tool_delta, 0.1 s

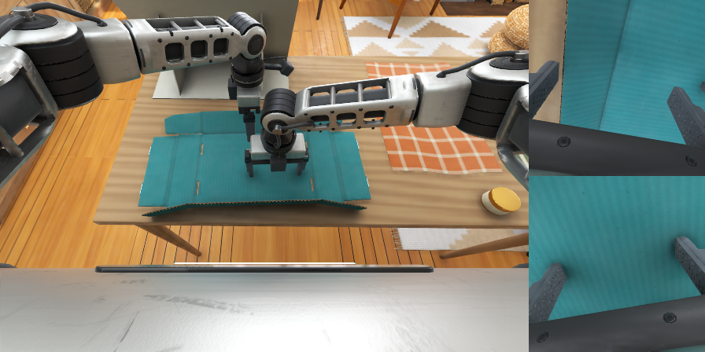R 27 507 274, 0 100 0, 100 0 4, 110. L -34 464 403, 0 100 -6, 3 -6 -100, 110. Base. Head 0 63. Camera 522, 0 89 46, 100 0 0

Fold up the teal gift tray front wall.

R500501519500499500501 L466495504499500500501 B500500500 E501500
